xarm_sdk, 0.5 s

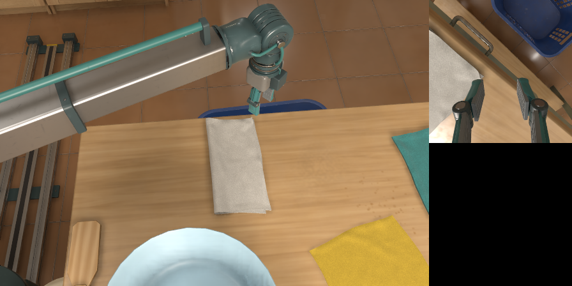R 979 354 47, 0 0 -100, 70 72 0, 42. Camera 854 -212 823, 1 51 -86, 100 -7 -3
arm.set_servo_cartesian([979.4, 354.2, 46.6, 180.0, 0.0, 135.8])
arm.set_gripper_position(373)

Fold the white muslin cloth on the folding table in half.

arm.set_servo_cartesian([981.0, 355.7, 144.4, 180.0, 0.0, 135.8])
arm.set_gripper_position(850)
